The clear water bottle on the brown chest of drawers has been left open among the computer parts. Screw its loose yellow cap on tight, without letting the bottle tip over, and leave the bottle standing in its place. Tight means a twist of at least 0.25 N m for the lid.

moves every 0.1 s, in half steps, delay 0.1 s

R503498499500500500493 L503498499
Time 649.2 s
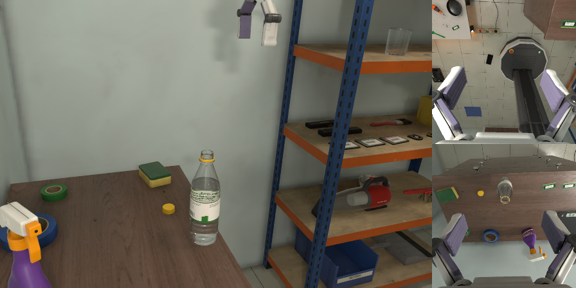C522 R520523432500600500534500406096e586443468 L552531252500600500466500594096e614432274

R497510501500492500500
R487530507500482500480
R472556514500466500500 L504500497
R457580520500452500482
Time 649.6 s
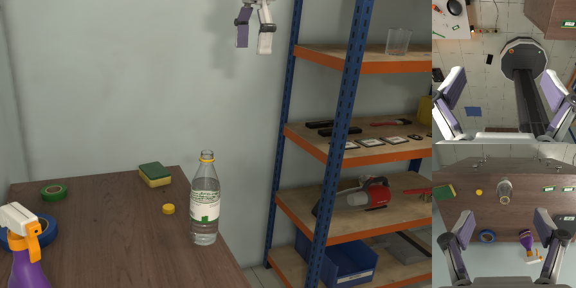C522 R517528433501600500545499411075e582446468 L553531252500600500466500594096e614432274

R450598525502444501500
R446606528501440503488
R448604524501438503500
R452598522501438503500
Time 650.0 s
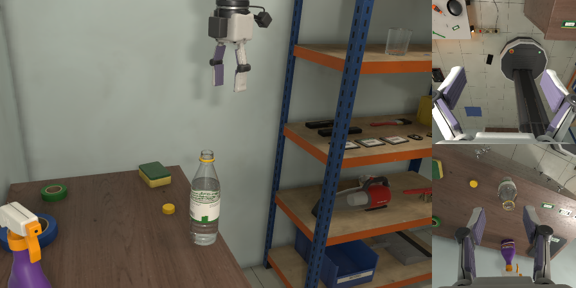C522 R506549438501600500576499435052e569455465 L552531252500600500466500594096e614432274

R451598519501438503500
R448598520500440504500
R446600521500440504500
R445600523501438503500
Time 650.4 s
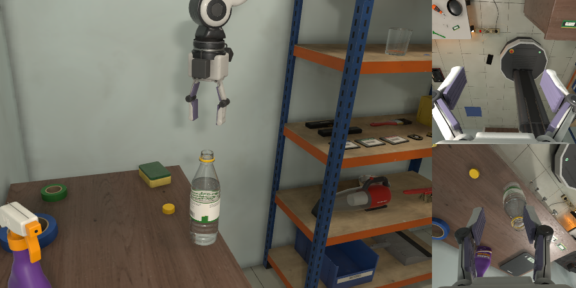C522 R496569442501600500596499470052e556464456 L552531252500600500466500594096e614432274

R445602523501438503500
R448602524500440504500
R451600524500440504500
R455600521500438504500
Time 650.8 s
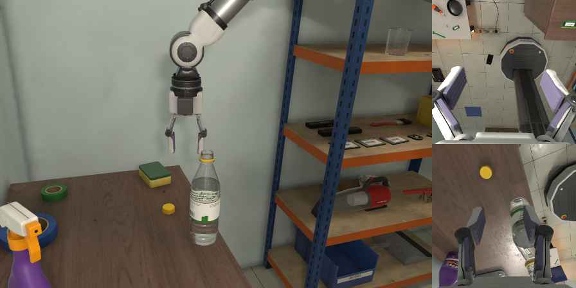C522 R485589447501600500599499512052e543481446 L552531252500600500466500594096e614432274

R460602515501438503500
R467610512501440503500
R476594507500450504500
R487568502500464504500
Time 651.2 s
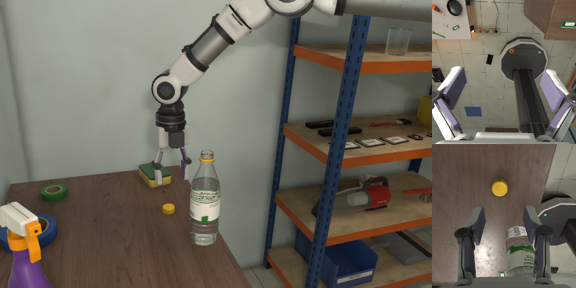C522 R478608450502600500589498546052e537498439 L552531252500600500466500594096e614432274

R496534500500480504500 L504498500
hold
hold
R504496497
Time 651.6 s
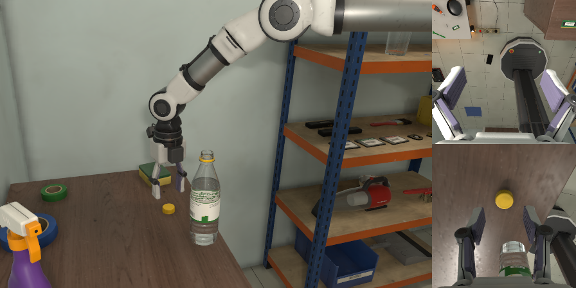C522 R477615450500600500582500557052e536509436 L552531252500600500466500594096e614432274

hold
hold
hold
R505496498
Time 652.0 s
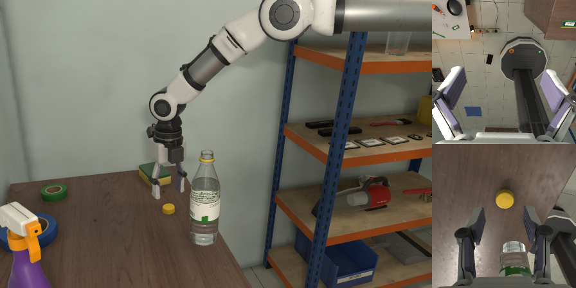C522 R477615450500600500583500556052e536509436 L552531252500600500466500594096e614432274

R505494498
R505494498
hold
hold
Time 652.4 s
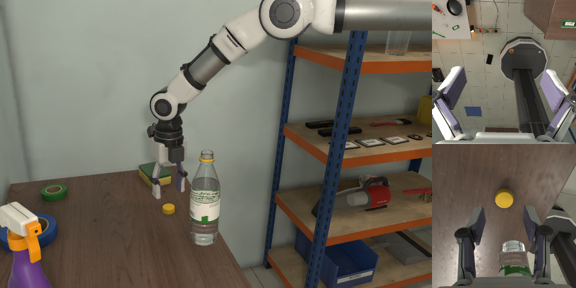C522 R477615450500600500583500556052e536508436 L552531252500600500466500594096e614432274

R504520502
R504542502
R504550502
R503540499
R503524499
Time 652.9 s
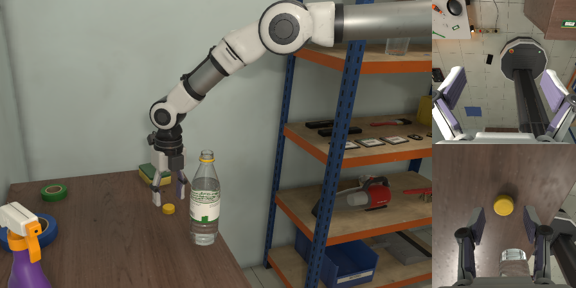C522 R477622451500600500583500556052e536519434 L552531252500600500466500594096e614432274

R504514497
hold
hold
hold
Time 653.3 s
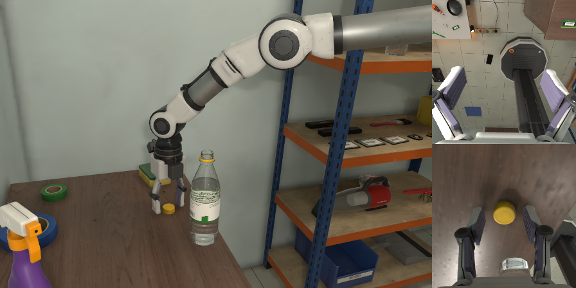C522 R477626450500600500583500556052e537521433 L552531252500600500466500594096e614432274

R504496500500498500460
R504496500500498500460
R504496500500500500460
R504496497500500500470
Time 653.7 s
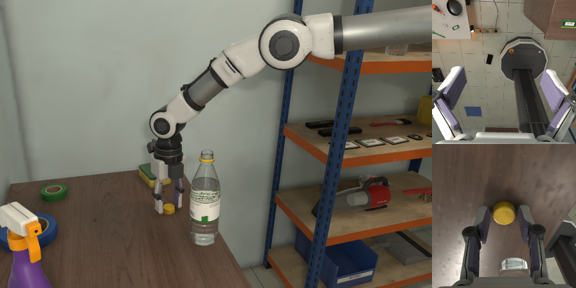C522 R477626451500600500582500557030e537521433 L552531252500600500466500594096e614432274

hold
hold
hold
R504482500502496501500
R504462500502492501500
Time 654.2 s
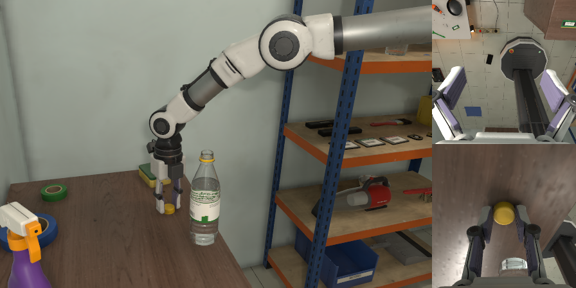C522 R477626450500600500582500557030e537522433 L552531252500600500466500594096e614432274

R506428497500482500500
R511400492500474500500
R517382486500468500500
R519380481501466498500
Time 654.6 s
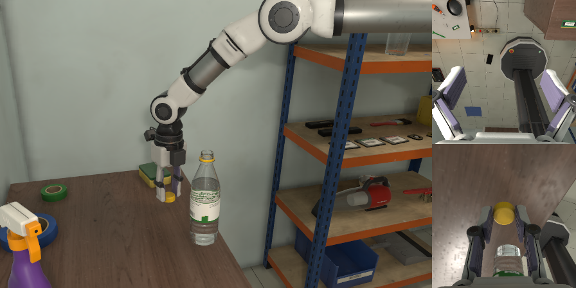C522 R478611450498600500574501568030e537500438 L552531252500600500466500594096e614432274

R525384475500466496500
R529386468499468497500
R533390463499468497500
R539394462501468498500
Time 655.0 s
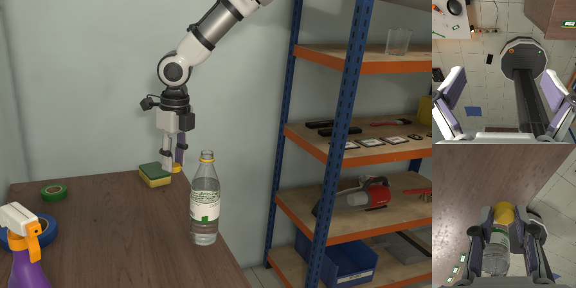C522 R482589444498600500556501583030e543479444 L552531252500600500466500594096e614432274

R547400455501468498500
R556410446501468498500
R564430432499468497500
R567452427500468496500
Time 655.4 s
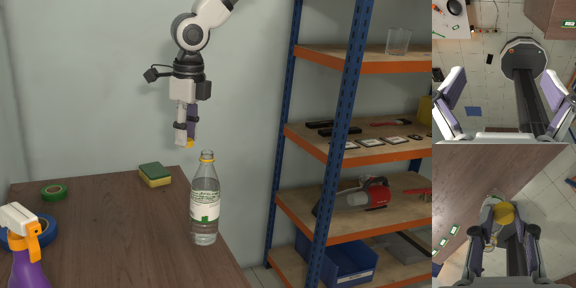C522 R489573437498600500539501592030e549466447 L552531252500600500466500594096e614432274

R554478438500476496500
R537492456499484497500
R519500478498492499500
hold
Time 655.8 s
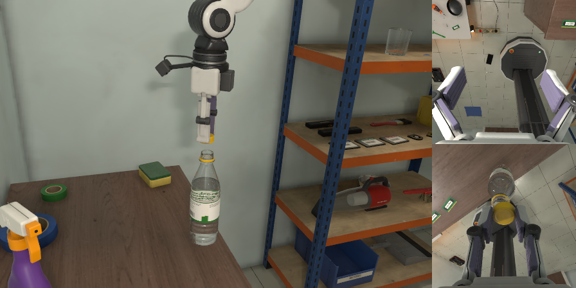C522 R499567425499600501523500597030e553457444 L553531252500600500466500594096e614432274

hold
R504498500
hold
hold
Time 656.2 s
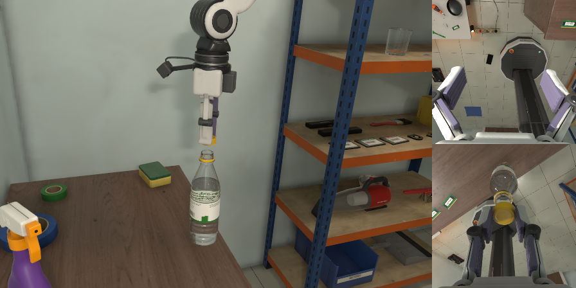C522 R500567424500600500522500598030e553457444 L552531252500600500466500594096e614432274

hold
R504498497
hold
hold
hold
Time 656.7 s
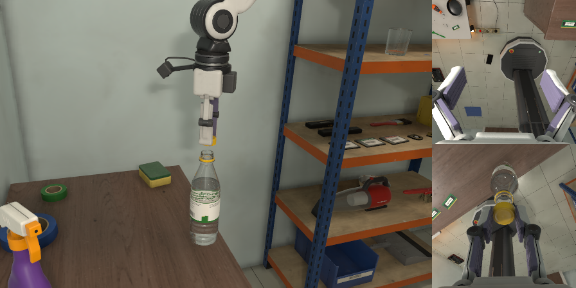C522 R500567424500600500522500598030e553457444 L552531252500600500466500594096e614432274

R509504500504500514500
R513510500508502527500
R515514497509502534500
R514514494507500533500
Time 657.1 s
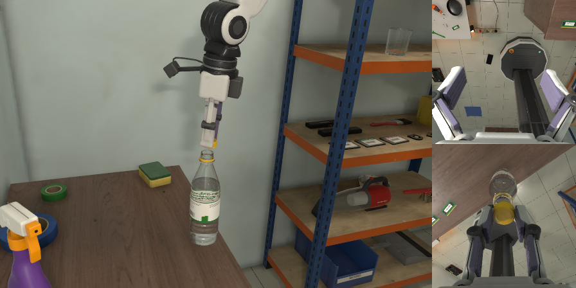C522 R501569424486599504523499597030e556456447 L552531252500600500466500594096e614432274

R508512493504498522500
R505510496
R498506499
R495502502
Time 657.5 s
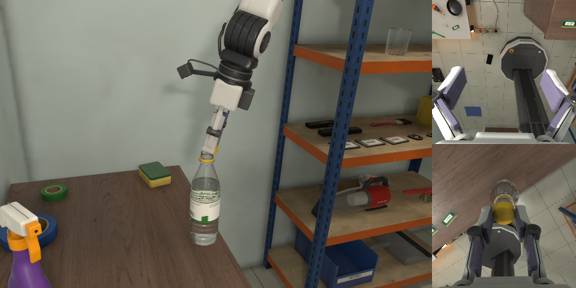C522 R502572423476597505522500598030e556456448 L553531252500600500466500594096e614432274

R492500502
R493500501500500500500
R496500500499500493500
R499502502498500483500
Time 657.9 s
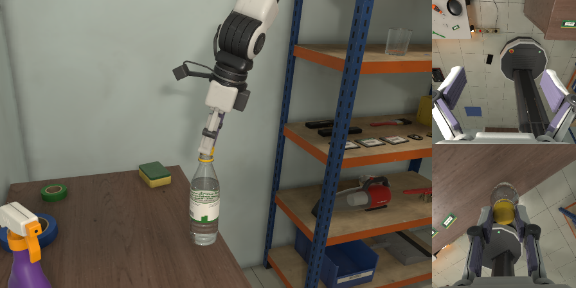C522 R500572424478597505522500598030e554457446 L553531252500600500466500594096e614432274

R501504503494500474500
R503504499493500471500
R504502497493500476500
R505502496495500484500
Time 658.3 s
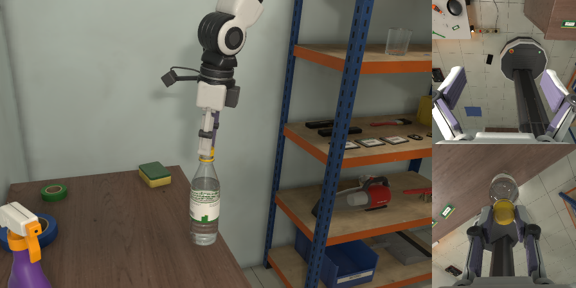C522 R500573424496600501522500598030e551460443 L552531252500600500466500594096e614432274

R505502498498500492500
hold
hold
hold
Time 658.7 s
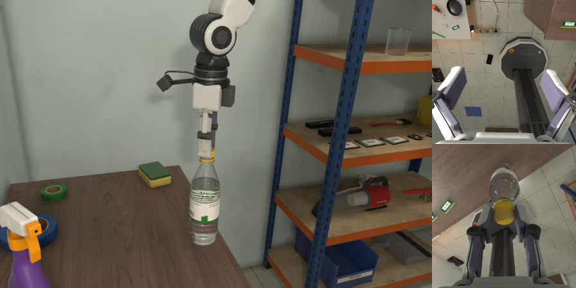C522 R500574424499600500522500598030e550461442 L552531252500600500466500594096e614432274

hold
hold
R503498499501502498500
R504502500500512500500
R505508498500526500500
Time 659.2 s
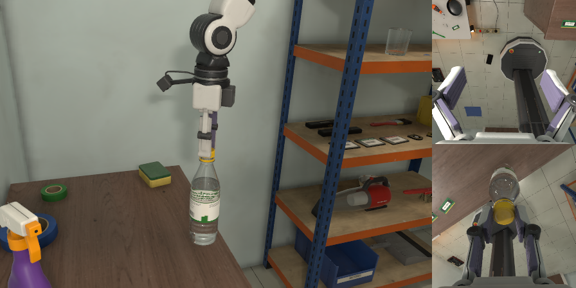C522 R499574424499600500523500597030e550461442 L552531252500600500466500594096e614432274

R505514498500552500500
R504520500500578500500
R504524502498600499500
R504526502498616499500
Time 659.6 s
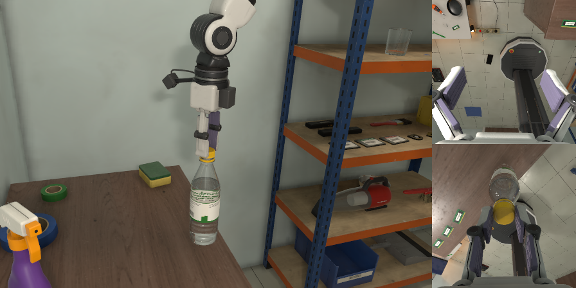C522 R500574424499600500559500581030e550461442 L553531252500600500466500594096e614432274

R504528502499622497500
R506530501499624497500
R505530503499626497500
R505530503499626497500
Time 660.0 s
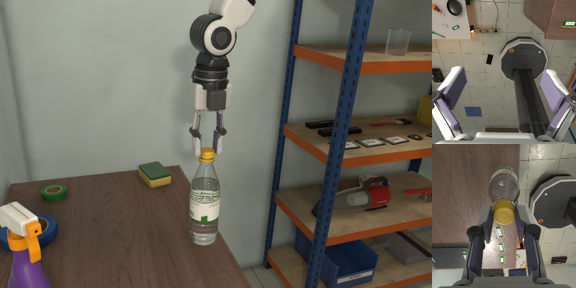C522 R500574424499600501599501513030e549462441 L553531252500600500466500594096e614432274

R505532503499624497500
R505532503499624497500
R506530501499626497500
R505530503499624497500
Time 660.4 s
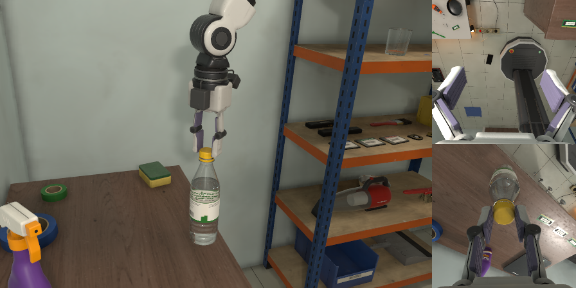C522 R500574424500600501575501434030e549462441 L553531252500600500466500594096e614432274

R505532503499624497500
R507532504498626499500
R505532503498626499500
R505530503498624499500
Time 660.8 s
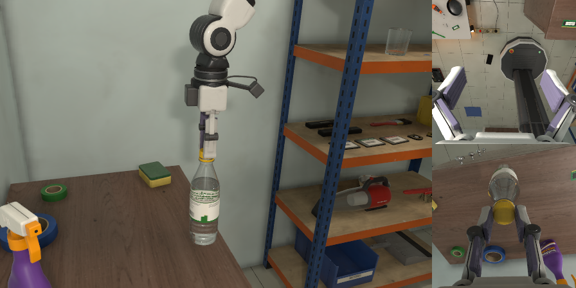C522 R500574424499600501501501400030e549462441 L553531252500600500466500594096e614432274

R504530502497624496500
R505532503496624498500
R504532505498624499500
R503530504498622499500
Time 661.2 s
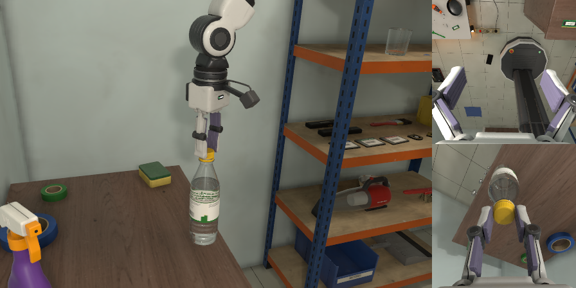C522 R500575424500600500427500432030e549462441 L553531252500600500466500594096e614432274

R503530504499614497500
R503532504499604497500
R504532505498586499500
R503532504499572497500
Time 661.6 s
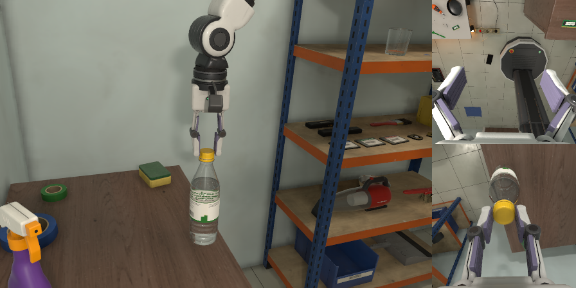C522 R500575424500600500400500499030e549462441 L553531252500600500466500594096e614432274

R503532504499554497500
R503532504499540497500
R504532505499524497500
hold
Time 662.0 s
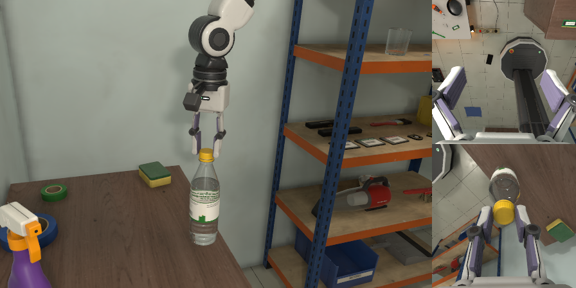C522 R499575424500600500405500531030e549462441 L553531251500600500466500594096e614432274

hold
hold
R503508504500502500500
R504510505499502497500
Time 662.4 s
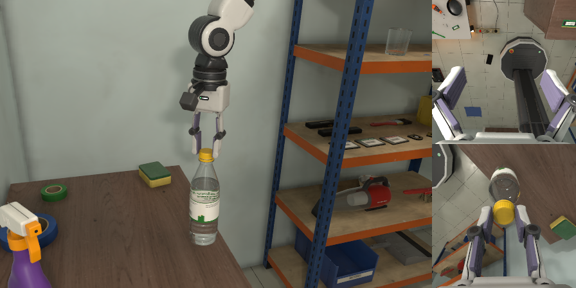C522 R499575424500600500405500533030e549462441 L553531251500600500466500594096e614432274

R504506505499502497500
R507502504501502498520
hold
R504500500500500500500
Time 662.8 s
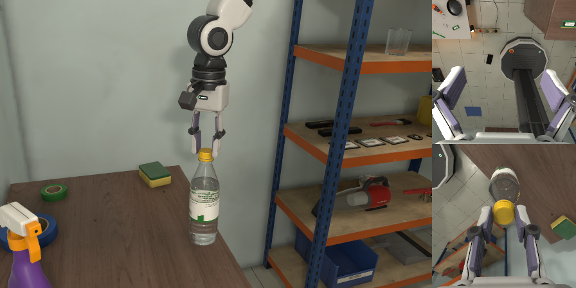C522 R499575424501600499406501534040e550462442 L552531252500600500466500594096e614432274

hold
R504492497500500500517
R505476498
R509454500500500500523
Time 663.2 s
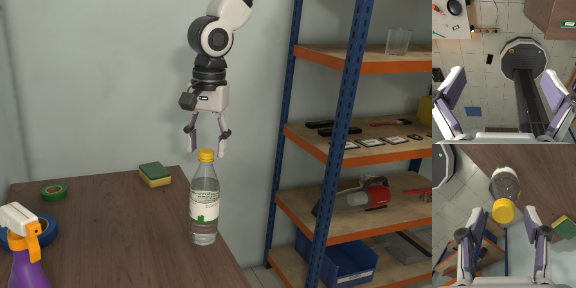C522 R500574424501600499406502534068e550461442 L552531252500600500466500594096e614432274

R523434499
R542426498500500500518
R563430493
R574442490
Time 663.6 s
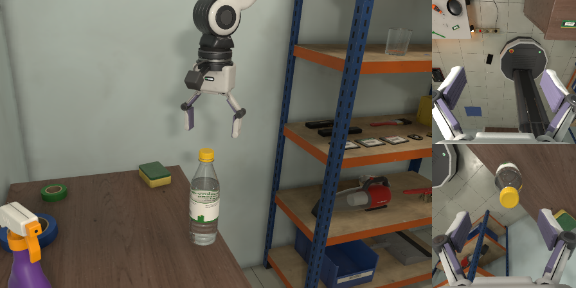C522 R504562424501600499406501534096e559453449 L552531252500600500466500594096e614432274

R569460489
R555476491
R532490495
R514498496
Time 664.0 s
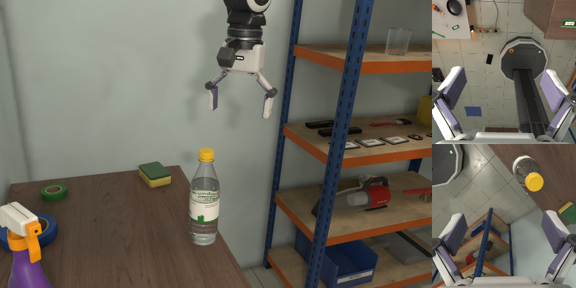C522 R516555422500600499406501534096e567449456 L553531252500600500466500594096e614432274

hold
hold
hold
hold
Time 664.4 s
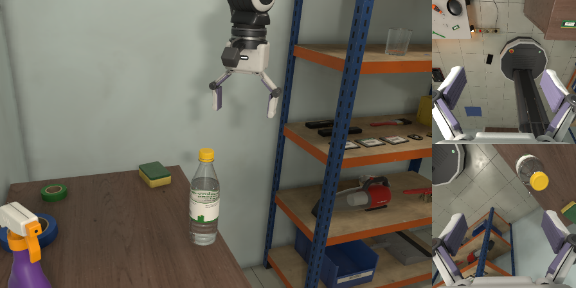C522 R516555422501600499406501534096e567449455 L552531252500600500466500594096e614432274

hold
R506498501
hold
hold
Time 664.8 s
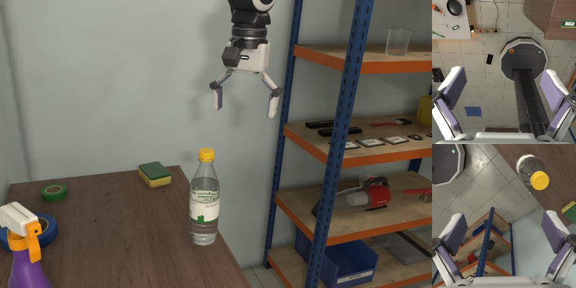C522 R517555422501600499406501534096e567449456 L552531252500600500466500594096e614432274

hold
hold
hold
hold
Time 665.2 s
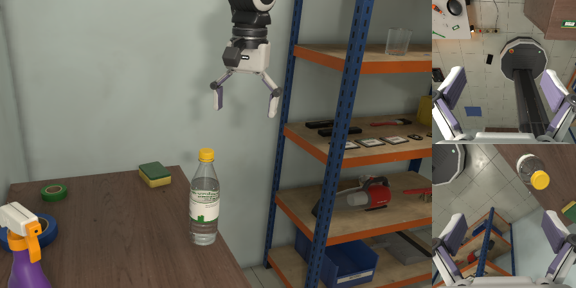C522 R517555422501600499406502534096e567449456 L552531252500600500466500594096e614432274

hold
hold
hold
hold
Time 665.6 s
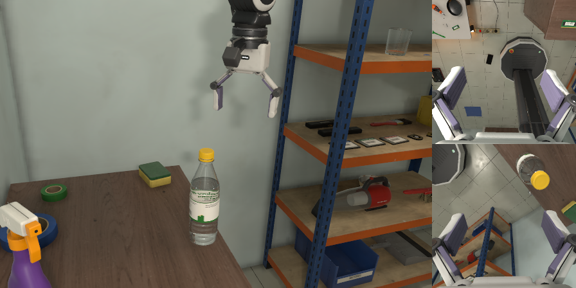C522 R517555422501600499406502534096e567449456 L552531252500600500466500594096e614432274

done
